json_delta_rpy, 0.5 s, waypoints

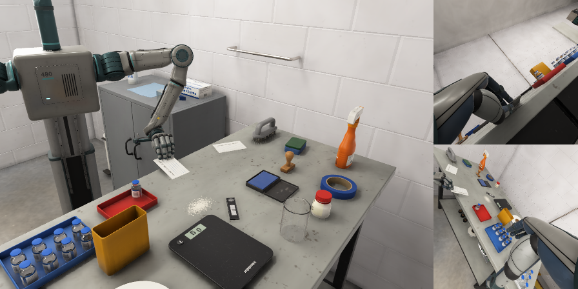R 489 -249 324, 1 0 -100, 71 70 0, 93, tips 15 -10 122, 21 103 119, 4 105 123, -13 105 119, -28 101 98. L 418 278 23, 84 -12 -54, -53 7 -84, 0, tips 16 -41 121, 24 -52 120, 5 -53 122, -12 -51 119, -28 -51 106. Camera 1395 -60 591, -77 45 -45, 50 87 2

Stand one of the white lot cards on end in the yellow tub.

{"right": {"position": {"x": 0.3, "y": -0.7, "z": -0.3}, "thumb": {"thumb_x": -0.1, "thumb_y": 0.0, "thumb_z": 0.0}}, "left": {"position": {"x": 52.8, "y": 9.0, "z": 95.3}, "rotation": {"roll": -2.2, "pitch": 9.8, "yaw": 1.0}, "thumb": {"thumb_x": 2.1, "thumb_y": -26.6, "thumb_z": -14.9}, "index": {"index_x": -4.3, "index_y": 13.0, "index_z": -5.6}, "middle": {"middle_x": -0.9, "middle_y": 7.9, "middle_z": -3.4}, "ring": {"ring_x": 0.4, "ring_y": 3.0, "ring_z": -1.3}, "little": {"little_x": -0.1, "little_y": -0.1, "little_z": -0.2}}}
